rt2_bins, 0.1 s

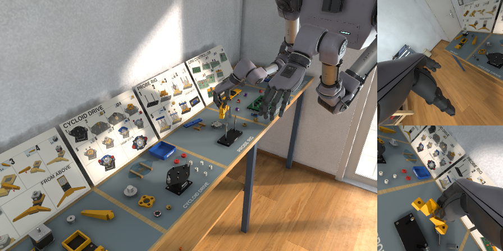R 282 -371 194, 1 1 -100, 70 -71 0, 0, tips 15 38 124, 21 55 125, 5 52 126, -11 48 122, -28 49 110. L 509 96 453, 0 0 -100, -100 0 0, 96, tips 15 12 123, 26 -105 124, 5 -106 125, -16 -106 122, -40 -102 103. Base. Camera 1237 589 911, -52 -67 -52, -78 63 -3

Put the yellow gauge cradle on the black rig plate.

0 122 132 127 128 128 109 255 128 128 128 128 128 128 128 128 128 128 128 128 128 128 128 128 128 128 128 128 128 0 128 128 128 128 128 128 128 128 128 128 128 128 128 128 128 128 128 128
